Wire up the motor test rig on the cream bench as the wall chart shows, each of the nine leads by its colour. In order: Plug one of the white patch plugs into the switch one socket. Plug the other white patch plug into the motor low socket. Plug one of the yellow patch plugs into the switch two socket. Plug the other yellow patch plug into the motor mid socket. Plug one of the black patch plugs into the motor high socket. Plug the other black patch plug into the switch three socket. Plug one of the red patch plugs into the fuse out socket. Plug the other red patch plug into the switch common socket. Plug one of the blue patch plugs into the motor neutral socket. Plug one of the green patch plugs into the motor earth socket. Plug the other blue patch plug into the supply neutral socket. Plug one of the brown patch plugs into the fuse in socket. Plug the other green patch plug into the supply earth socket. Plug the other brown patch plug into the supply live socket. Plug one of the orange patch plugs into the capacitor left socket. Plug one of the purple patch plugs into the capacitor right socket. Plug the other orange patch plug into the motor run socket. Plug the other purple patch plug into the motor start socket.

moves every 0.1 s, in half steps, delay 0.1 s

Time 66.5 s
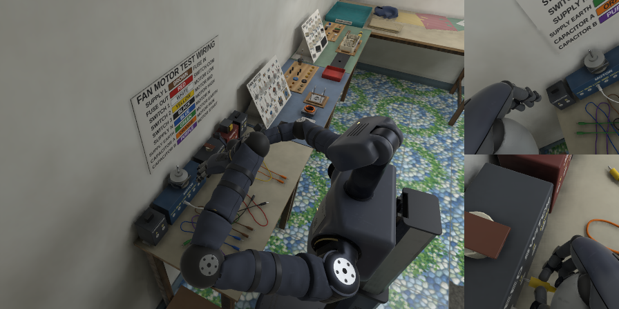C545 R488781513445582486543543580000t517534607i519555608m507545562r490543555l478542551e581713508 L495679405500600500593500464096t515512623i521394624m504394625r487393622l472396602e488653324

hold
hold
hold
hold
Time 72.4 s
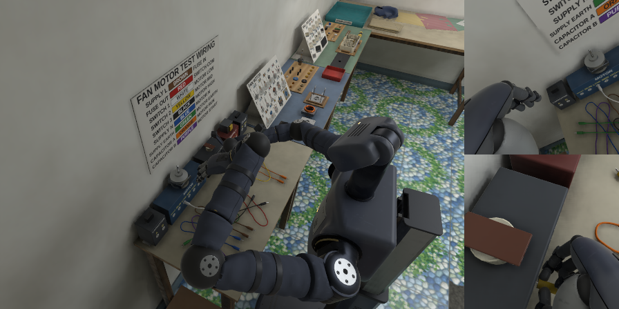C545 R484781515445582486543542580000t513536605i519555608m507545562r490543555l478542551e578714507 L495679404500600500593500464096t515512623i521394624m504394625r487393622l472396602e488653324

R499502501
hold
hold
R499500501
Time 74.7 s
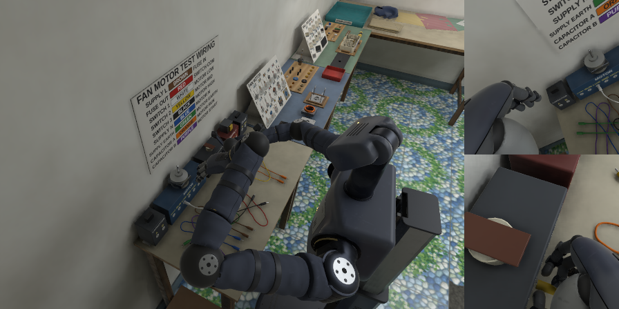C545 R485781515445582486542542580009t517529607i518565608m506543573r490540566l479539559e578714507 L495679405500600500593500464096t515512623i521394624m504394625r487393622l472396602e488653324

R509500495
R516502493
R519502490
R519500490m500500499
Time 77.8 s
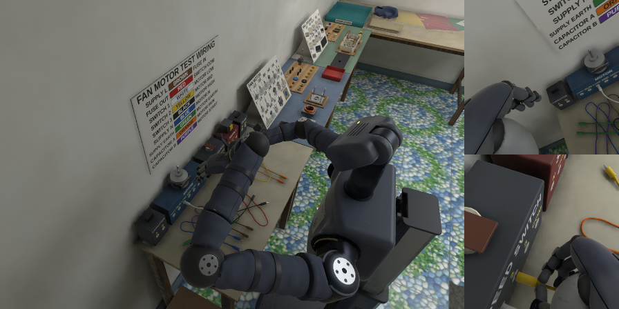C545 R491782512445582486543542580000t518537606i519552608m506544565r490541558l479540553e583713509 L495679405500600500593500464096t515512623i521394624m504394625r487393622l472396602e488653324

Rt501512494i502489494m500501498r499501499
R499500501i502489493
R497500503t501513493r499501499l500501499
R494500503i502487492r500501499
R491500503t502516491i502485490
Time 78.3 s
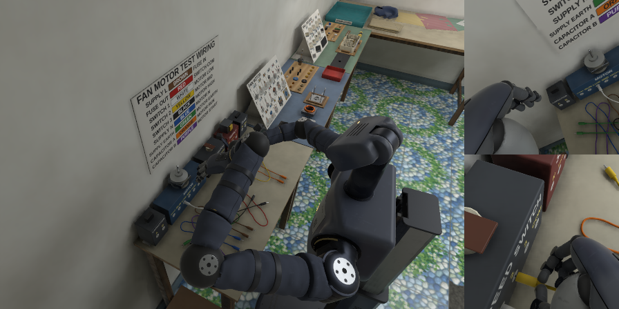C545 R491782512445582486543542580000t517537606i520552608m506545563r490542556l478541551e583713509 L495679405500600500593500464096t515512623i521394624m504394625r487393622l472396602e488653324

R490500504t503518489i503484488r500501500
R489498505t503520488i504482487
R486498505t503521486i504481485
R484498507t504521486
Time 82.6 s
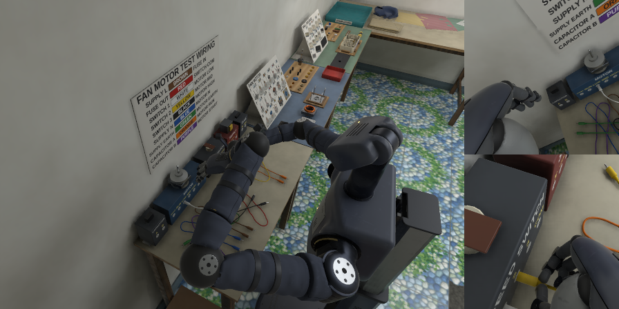C545 R490782512446583486543542580000t517537605i519554606m506544567r490541559l479541553e582714508 L495680405500600500593500464096t515512623i521394624m504394625r487393622l472396602e488653324

Rt500490502i498513502r500500503
Rt500494501i499505501m500500505r500500502l500500502
Rt500498500
Ri500499500r500500502
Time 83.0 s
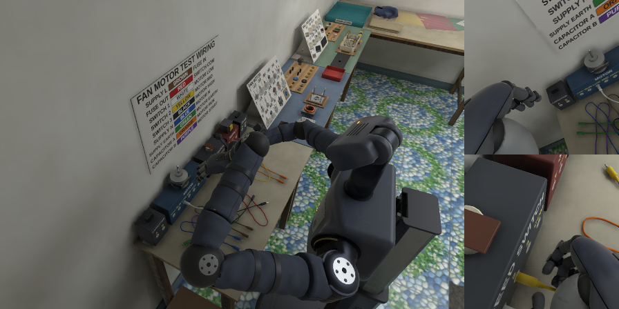C545 R490782512446583486543542580014t517526607i517568608m506543574r490540564l478540558e582714508 L495680405500600500593500464096t515512623i521394624m504394625r487393622l472396602e488653324

Rt500501500r500500502l500500501
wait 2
R513486499
R530470499
R545462509500502500500
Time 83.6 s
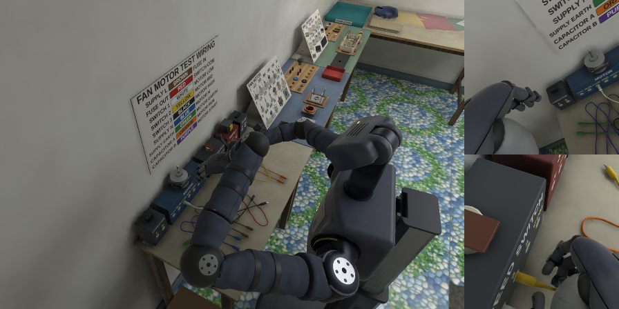C545 R491781512446583486543542580013t517527607i517567608m506544574r490540566l478540559e583713509 L495680405500600500593500464096t515512623i521394624m504394625r487393622l472396602e488653324

R558462522503506500500
R561474541506516497500
R556486555506524494500
R548494562506528494500
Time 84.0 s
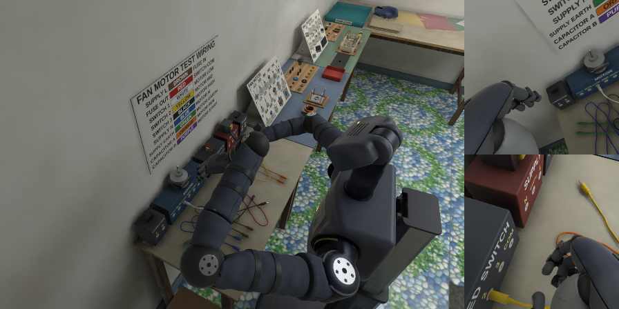C545 R503774518445583491548540578013t517527607i517567608m506544574r490540566l478540559e594708513 L495679405500600500593500463096t515512623i521394624m504394625r487393622l472396602e488653324

R544498560507530493500
R541498557509532492500
R541498555509532492500
R541500555509530492500
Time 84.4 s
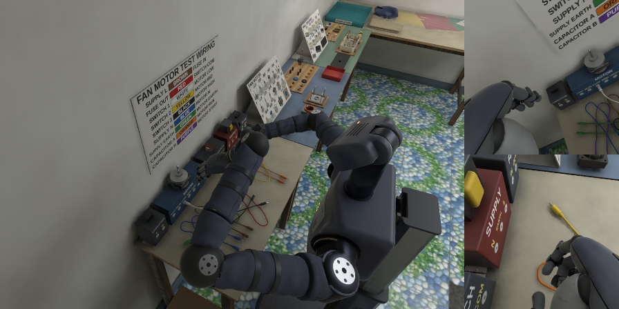C545 R513773531449586508567533567013t517527607i517567608m506544574r490540566l478540559e597706514 L495680405500600500593500464096t515512623i521394624m504394625r487393622l472396602e488653324

R543502553507530490500
R546506550507530487500
R546508548507530487500
R543516545509528486500
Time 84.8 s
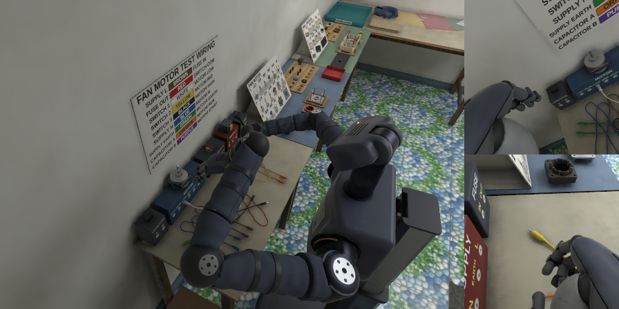C545 R523774544460588523582524551013t517527607i517567608m506544574r490540566l478540559e597706514 L495680405500600500593500464096t515512623i521394624m504394625r487393622l472396602e488653324

R543522542507528485500
R540528539506528483500
R537532536506526483500
R533532529506522483500
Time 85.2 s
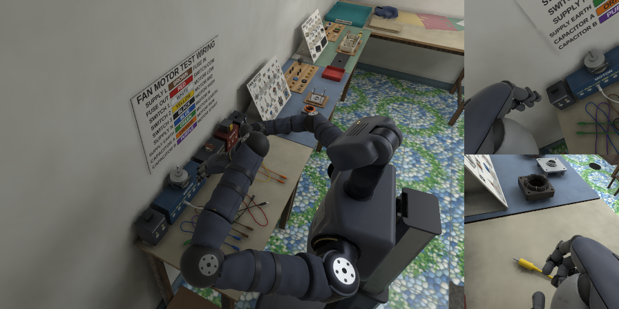C545 R533778554476591535594512533013t517527607i517567608m506544574r490540566l478540559e594709513 L495679405500600500593500464096t515512623i521394624m504394625r487393622l472396602e488653324

R529528525506520486500
R519520517504514490500
R513512510502508493500
R507506504500504497500
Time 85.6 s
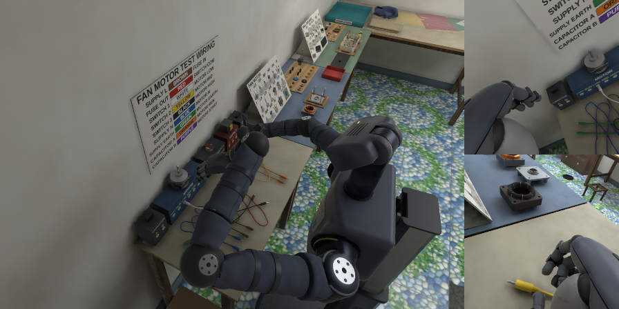C545 R539785560491591541598501519013t517527607i517567608m506544574r490540566l478540559e588712511 L495680405500600500593500464096t515512623i521394624m504394625r487393622l472396602e488653324

hold
hold
hold
R497506506500496500500
R496512510500492500500
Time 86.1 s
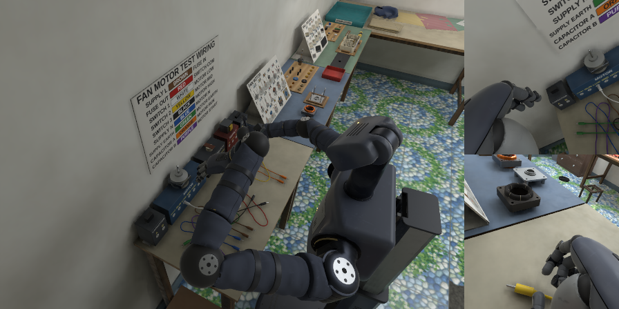C545 R540785561493591541598500517013t517527607i517567608m506544574r490540566l478540559e587713510 L495680405500600500593500464096t515512623i521394624m504394625r487393622l472396602e488653324

R493516510500490500500
R493516510500490500500
R496516510501490501500
R498514510501492501500
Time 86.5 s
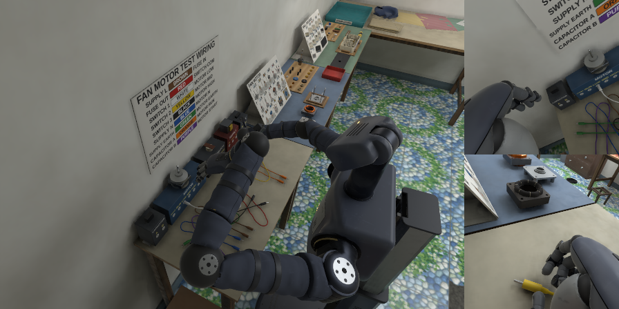C545 R539789563490591541597500524013t517527607i517567608m506544574r490540566l478540559e586714509 L495680405500600500593500464096t515512623i521394624m504394625r487393622l472396602e488653324

R500508506
R499502501500498500500
hold
hold
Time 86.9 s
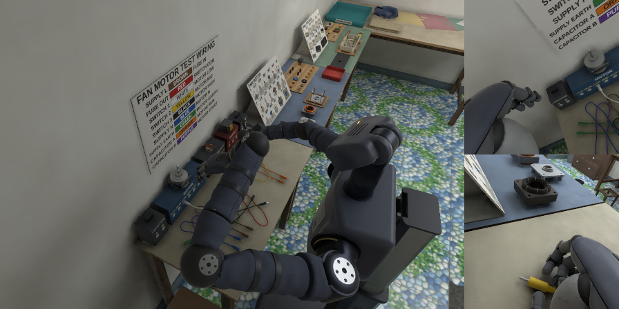C545 R538791564488591541596500528013t517527607i517567608m506544574r490540566l478540559e586715509 L495680405500600500593500464096t515512623i521394624m504394625r487393622l472396602e488653324

hold
R501502499
hold
R500504500
R500506500
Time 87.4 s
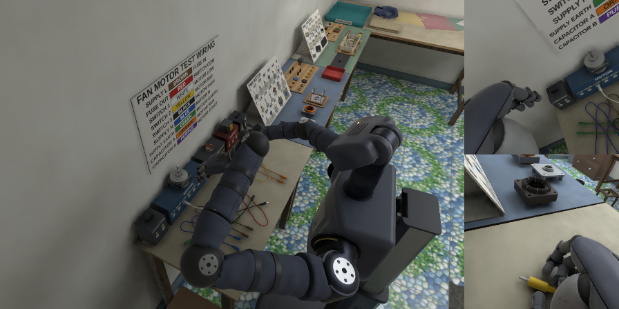C545 R539791564488591541596500528013t517527607i517567608m506544574r490540566l478540559e586715509 L495680405500600500593500464096t515512623i521394624m504394625r487393622l472396602e488653324

R500506500
R500504500
R500504500
R500506500
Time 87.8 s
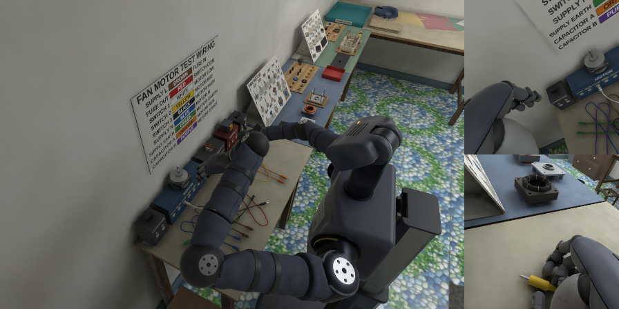C545 R539792564488591541596500528013t517527606i517567608m506544574r490540566l478540559e585715509 L495680405500600500593500464096t515512623i521394624m504394625r487393622l472396602e488653324

R500500500
hold
hold
hold
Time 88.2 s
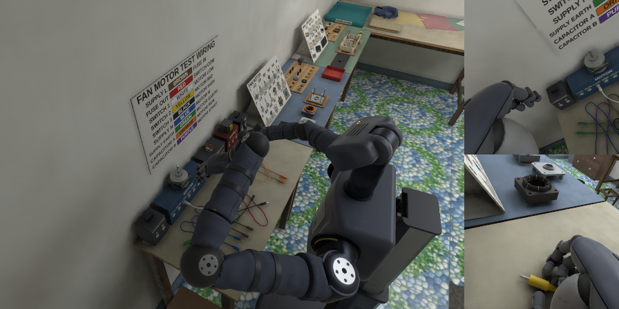C545 R539792564488591541596500528013t517527606i517567608m506544574r490540566l478540559e585715509 L495680405500600500593500464096t515512623i521394624m504394625r487393622l472396602e488653324

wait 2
Rt500503500i500496500
Rt500504500i501495500
R500502500i501495500
Rt500503500i501495500
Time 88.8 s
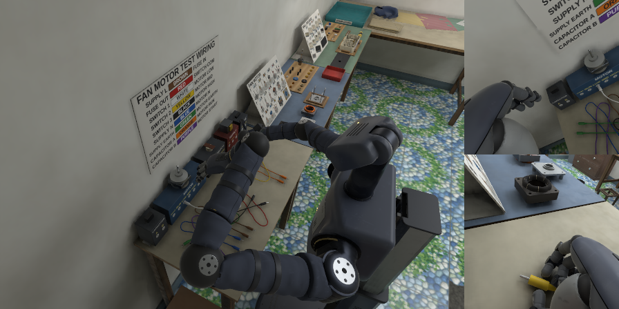C545 R539792564488591541596500528008t518530606i518563608m506544574r490540566l478540559e585715509 L495680405500600500593500464096t515512623i521394624m504394625r487393622l472396602e488653324

Ri500495500
Rt500502500i500495500
Rt500503500i501495500
Rt500503500i501495500
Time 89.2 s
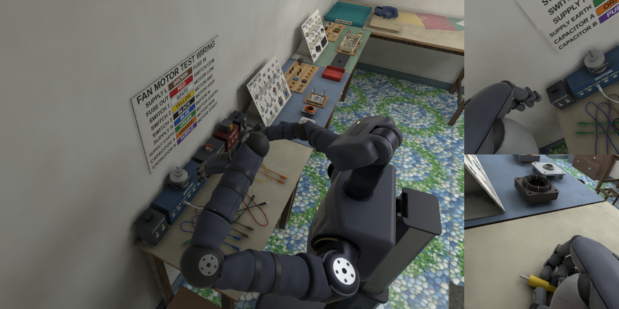C545 R539792564488591541596500528003t518533606i518558608m506544574r490540566l478540559e585715509 L495680405500600500593500464096t515512623i521394624m504394625r487393622l472396602e488653324

R500502500t500500499i500499499
R500504500t500502498i500497498m500500497r500500498l501500499
Rt500503498i500497497r500500497l501500497
Rt500504499i501497499m500500497
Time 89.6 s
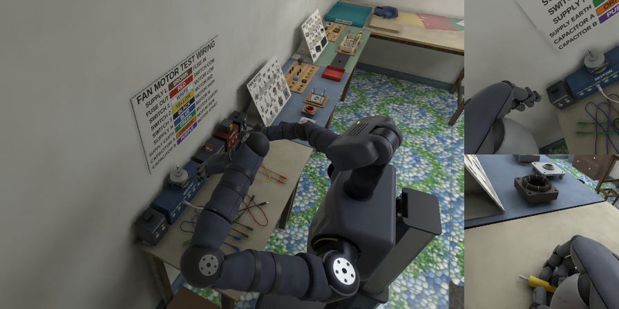C545 R539792564488591541596500528001t518533606i519556608m506544573r490540565l479540558e585716509 L495680405500600500593500464096t515512623i521394624m504394625r487393622l472396602e488653324

R500500500i501496499m500500497r500500497
Rm500500497r500500497l500500498
Rt500502499i500497499m500500497l500500498
Rm500500497r500500497
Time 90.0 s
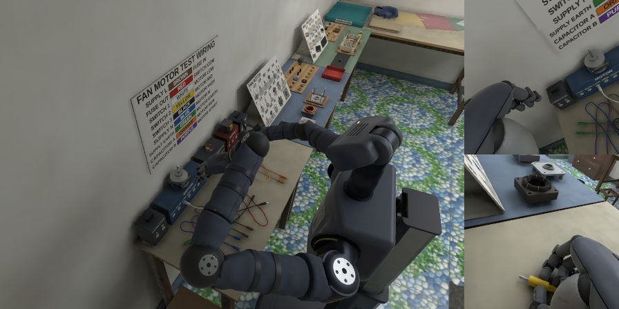C545 R539792564488591541596500528001t518534606i519556608m506544569r490540561l479540555e585716509 L495680405500600500593500464096t515512623i521394624m504394625r487393622l472396602e488653324

Ri500497498r500501498l500501498
Rt500504498i501495497l500501499
Rt501510495i502490494
Rt501513494i503488493m500501498r500501498l500501499
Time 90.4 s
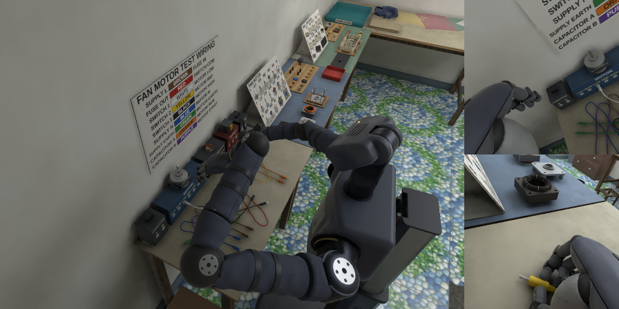C545 R539792564488591541596500528001t518534606i519556608m507544567r490541559l479541553e585715509 L495680405500600500593500464096t515512623i521394624m504394625r487393622l472396602e488653324

R500494500t501509495i502491495l500501498
R500486500i502491495m500500497r500501498
R500480500t501509496m500500498r500501498
R500480500
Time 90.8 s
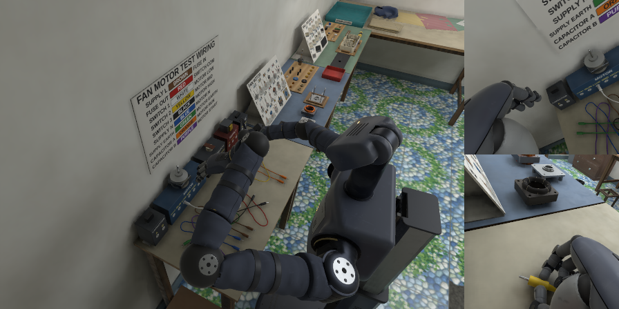C545 R539790564488591541596500528000t518535606i519556608m507544564r490542557l478542552e586715509 L495680405500600500593500464096t515512623i521394624m504394625r487393622l472396602e488653324

R500488500
hold
hold
R497490494500494503500
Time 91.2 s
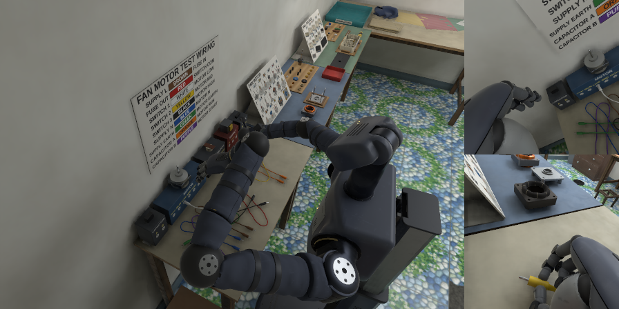C545 R539788564488591541596500528000t518535606i519555608m507545563r490543556l478542551e587714510 L495680405500600500593500464096t515512623i521394624m504394625r487393622l472396602e488653324

R496478487499486504500
R496464479497478508500
R492456472496472513500
R489456466494470511500t501511495i501489494
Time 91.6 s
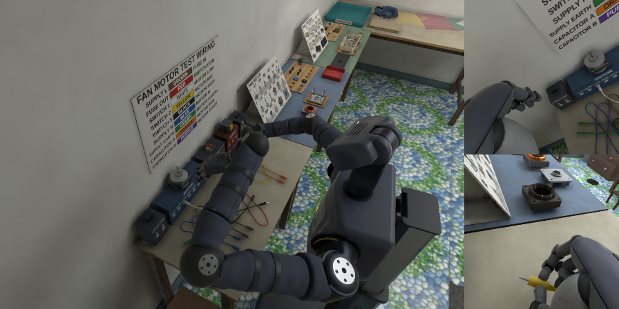C545 R537783561479590537592505540000t518535606i519555608m507545563r490543556l478542551e593710512 L495680405500600500593500464096t515512623i521394624m504394625r487393622l472396602e488653324

R488458462493468510500t502513494i502487493
R484458457491468511500t501512494i500488493m500501499r499501499l500500499
R483458450491470511500t503513492i499488492
R477464439491472511500t503510495i501491495
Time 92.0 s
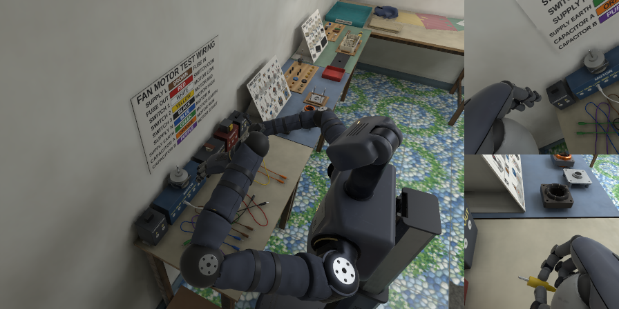C545 R533773551464590525579515559000t517535606i520555608m507545563r490543556l478542551e605703516 L495680405500600500593500464096t515512623i521394624m504394625r487393622l472396602e488653324

R470472429491472511500t502511494i501490494
R460482424491476508500t501510495
R458488424491480505500i501491494
R458492424493482507500
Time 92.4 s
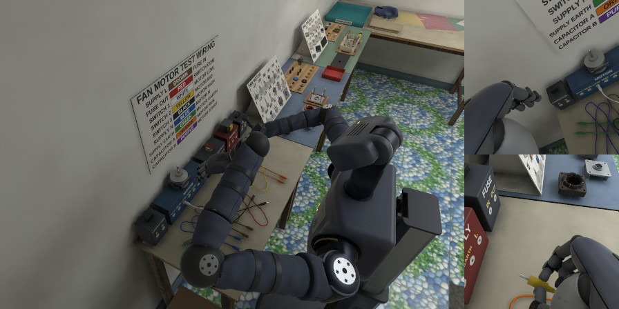C545 R526768535454588512565524572001t518535606i519555608m507546562r490543556l478542550e609700516 L495679405500600500593500464096t515512623i521394624m504394625r487393622l472396602e488653324

R458492424494482506500
R456492426494484503500
R452490427494486503500
R450492428494488503500
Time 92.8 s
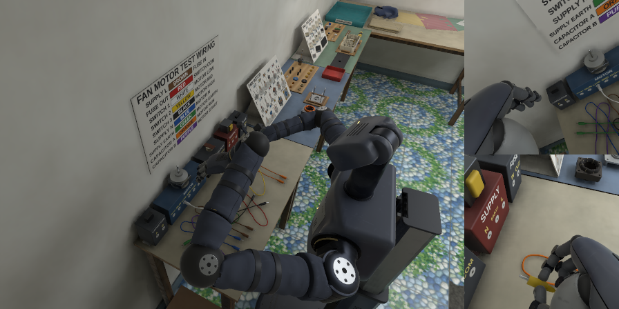C545 R517766518450587502554529579001t518535606i520555608m507546562r490543556l478542550e603703516 L495679405500600500593500464096t515512623i521394624m504394625r487393622l472396602e488653324

R449494430496490504500
R448496428496490504500
R446496427494490503500
R448498428494492503500e438514482
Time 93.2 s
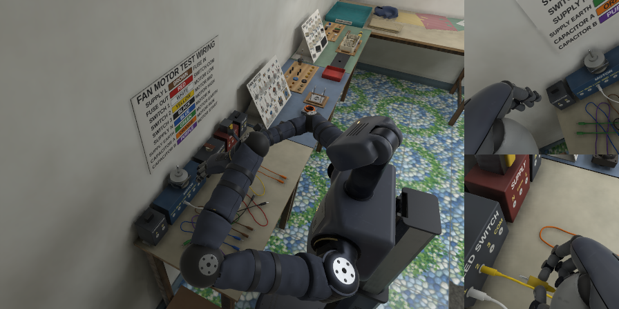C545 R505764502448585495547534582001t518535606i520555608m507546562r490543556l478542550e593707513 L495680405500600500593500464096t515512623i521394624m504394625r487393622l472396602e488653324

R448500431494494503500
R446500432
R446504432497498503500
R445510434497500503500
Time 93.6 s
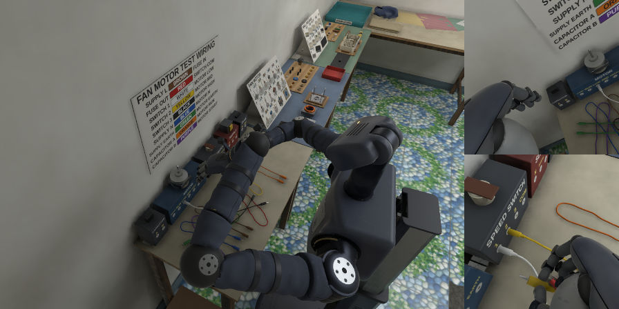C545 R493764486447584490543537582001t518535606i520555608m507546562r490543556l478542550e579711508 L495680405500600500593500464096t515512623i521394624m504394625r487393622l472396602e488653324

R443518435496500501500
R442528439497500503500
R442536445497500503500
R443544449497500503500t502511495i501490494
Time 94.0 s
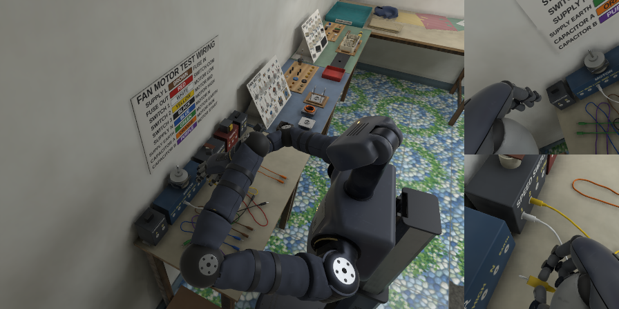C545 R481769472446583488543540581001t518535606i520555608m507546562r490543556l478542550e565716499 L495680405500600500593500464096t515512623i521394624m504394625r487393622l472396602e488653324

R443546452497500503500t502513493i502488492
R450542459t503515492i503486491
R458534468499500501500t503517490i504485489
R469524477t503519489i504483488
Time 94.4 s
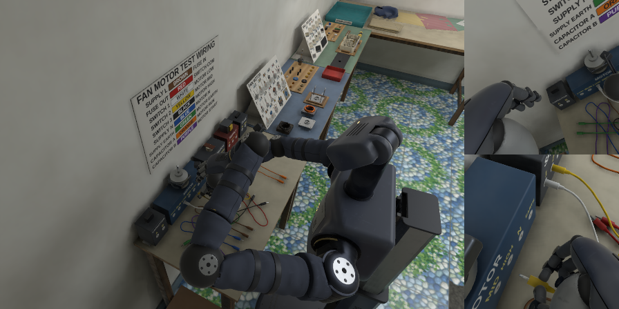C545 R469779462445582486543542580000t519535606i519555608m507545562r490543556l478542550e554721488 L495680405500600500593500464096t515512623i521394624m504394625r487393622l472396602e488653324

R482516484t503521487i505481486
R492508491t502519489i504483488
Rt502515492i503486491l500501500
Rt501510495i502490494m500500499r500501499
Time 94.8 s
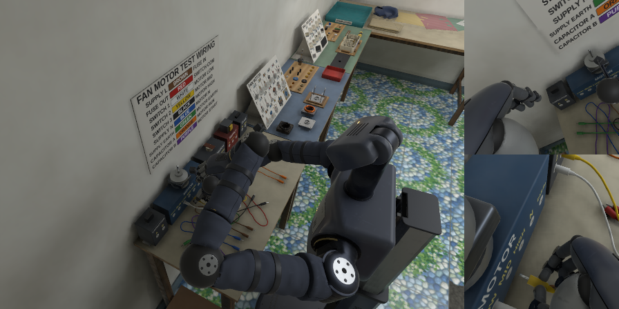C545 R465782460445582486542542580000t518535606i519555608m507545562r490543556l478542550e550722482 L495680405500600500593500464096t515512623i521394624m504394625r487393622l472396602e488653324

Rt501509495i502491494
hold
R497500500m500500501r500499500
R494502500
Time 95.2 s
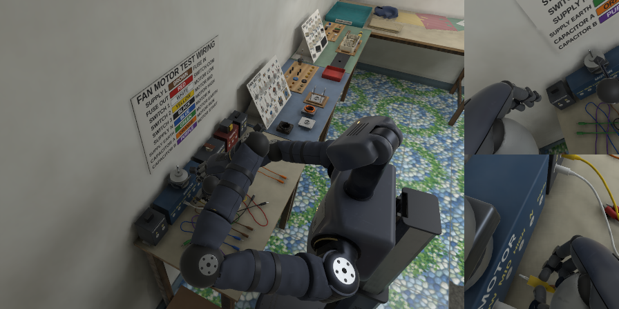C545 R465782460445582486542542580000t518535606i519555608m507545561r490544555l478543550e550722482 L495680405500600500593500464096t515512623i521394624m504394625r487393622l472396602e488653324

R492502500
R492502500
R496502501
R497502503
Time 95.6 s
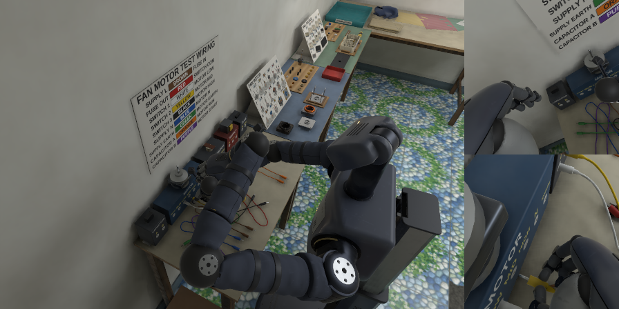C545 R463783460445582486542542580000t518535606i519555608m507546563r490543555l478543550e549722481 L495680405500600500593500464096t515512623i521394624m504394625r487393622l472396602e488653324

hold
R497500500
R496498501
R496498501
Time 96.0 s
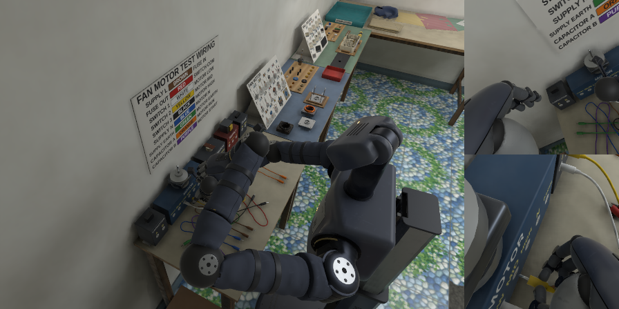C545 R463783460445582486542542580000t518535606i519555608m507546563r490543555l478543550e549722481 L495680405500600500593500464096t515512623i521394624m504394625r487393622l472396602e488653324

R497498503
R497500503
R497498503
R497496503
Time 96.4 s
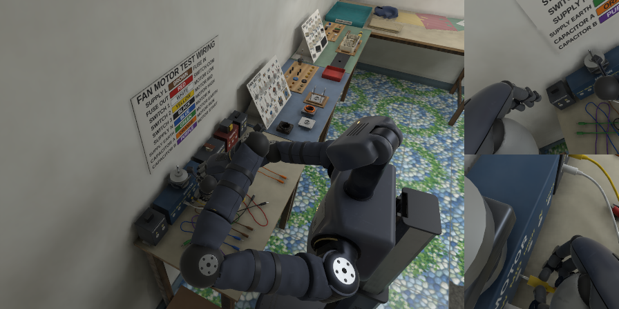C545 R462783460445582486542542580001t518535606i519555608m507546563r490543555l478543550e548722481 L495680405500600500593500464096t515512623i521394624m504394625r487393622l472396602e488653324

hold
R494498503t502511494i502489493l501499501
R494498503t502514493i503487492
R500500500t503517491i503484489
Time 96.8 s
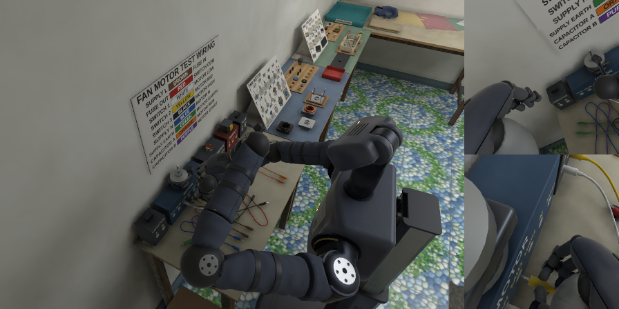C545 R462782461445582486542542580000t518535606i519555608m507546563r490543555l478542551e548722480 L495679405500600500593500464096t515512623i521394624m504394625r487393622l472396602e488653324

Rt503517490i503483488
hold
hold
hold
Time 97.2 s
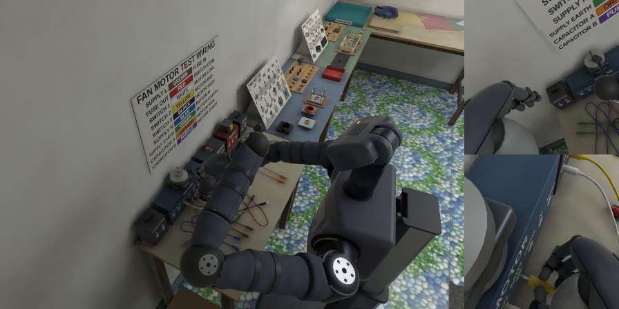C545 R462783461445582486542542580000t518535606i519555608m507546563r490543555l478542551e548722481 L495680405500600500593500464096t515512623i521394624m504394625r487393622l472396602e488653324

R497500500
Rt502516491i503484489
Rt502513493i502487491m500500499r500501500l500501499 L489512494503506500500e500506477
Rt502515492i503485490 L476526490507512499500e498522455
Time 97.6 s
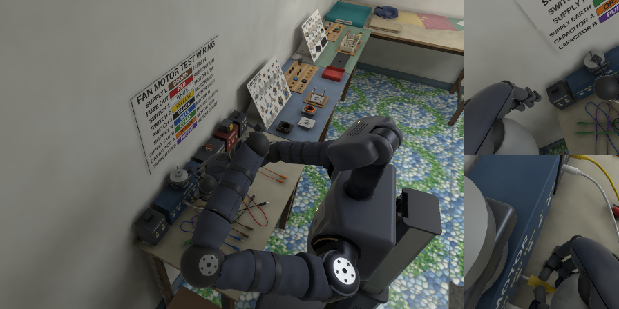C545 R462783461445582486542542580000t518535606i519555608m507546563r490543555l478542551e548722480 L495680405500600500593500463096t515512623i521394624m504394625r487393622l472396602e488653324

Rt503517490i504483488 L466536485510516499500
Rt503519488i504482486m500500501 L461544482513518499500
Rt503520488i504481486l501499501 L457550481514520500500
L452554479514524500500
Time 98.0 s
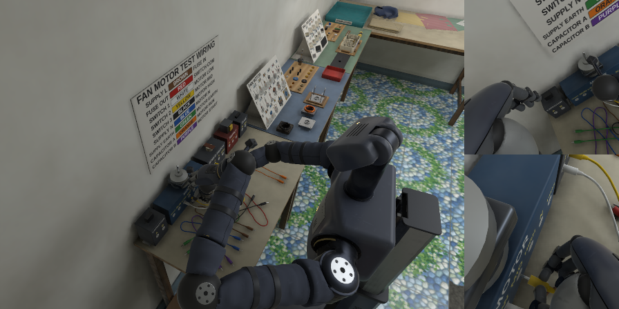C545 R462783460445582486542542580000t518535606i519555608m507545562r490544555l478543550e548722480 L487688402501600508587503452096t515512623i521394624m504394625r487393622l472396602e487662312

L448556478516526499500
L445558475517526497500
L441564473518526499500
L441568473518528499500e535554430
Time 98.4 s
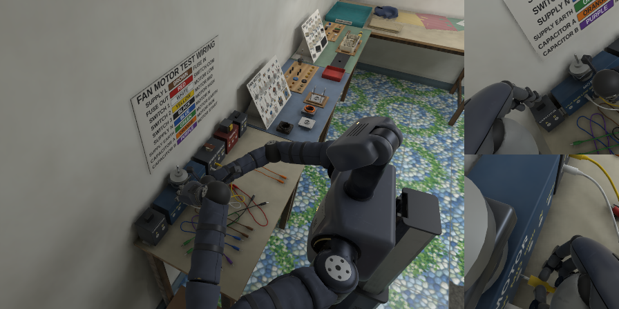C545 R462783460445582486542542580000t518535606i519555608m507546563r490544556l478542551e548722481 L476701397505598519576509436096t515512623i521394624m504394625r487393622l472396602e490677296

L441570473518530499500
L440570475518530499500
L437572475518528499500
L437570475520528498500
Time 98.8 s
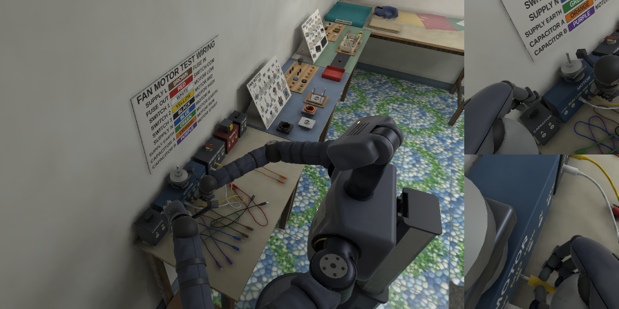C545 R462783460445582486542542580000t518535606i519555608m507546563r490544556l478542551e548721480 L463716391511595530560518422096t515512623i521394624m504394625r487393622l472396602e497688284

L438568476518530499500
L440566478518530502500
L442566478518528502500
L445564478518528499500
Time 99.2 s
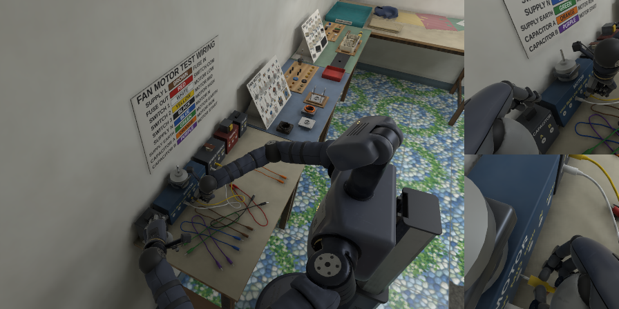C545 R462783460445582486542542580000t518535606i519555608m507546563r490544556l478542551e548721480 L450731386520589540542529414096t515512623i521394624m504394625r487393622l472396602e498699283

L447560479516526499500
L447558479514524500500
L452556479514524500500
L458552482511522500500
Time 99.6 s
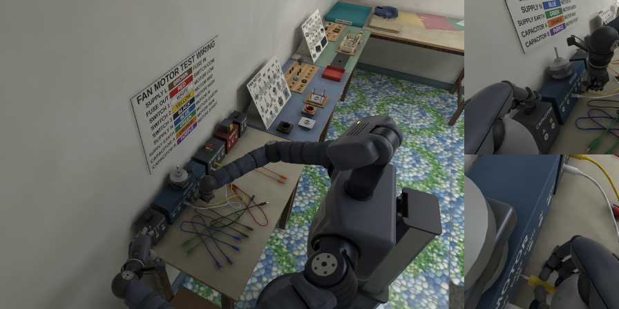C545 R462783460445582486542542580000t518535606i519555608m507546563r490544556l478542551e548721480 L439744382529584546525540412096t515512623i521394624m504394625r487393622l472396602e495710294

L462544484508518500500
L465536487508514500500
L478524491506508500500
L490510496500504500500
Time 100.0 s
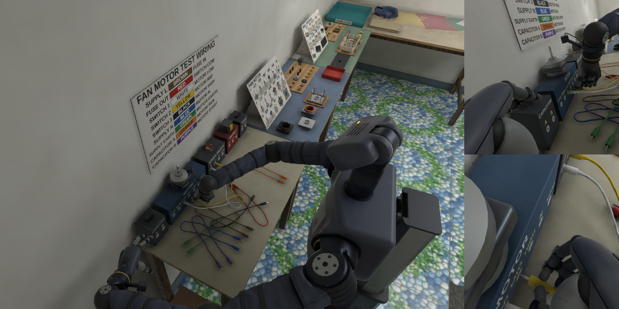C545 R462783460445582486542542580000t518535606i519555608m507546563r490544556l478542551e548721480 L432752379536580549514547413096t515512623i521394624m504394625r487393622l472396602e489713313

hold
hold
hold
hold
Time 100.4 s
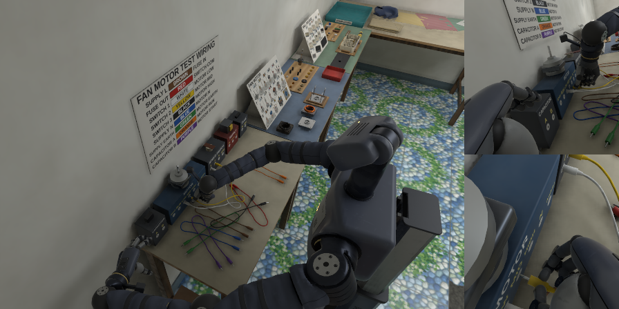C545 R462783460445582486542542580000t518535606i519555608m507546563r490544556l478542551e548721480 L431753378536580548513547413096t515512623i521394624m504394625r487393622l472396602e488712318

hold
R500498500
R501498499
R501496499t503518489i504482486
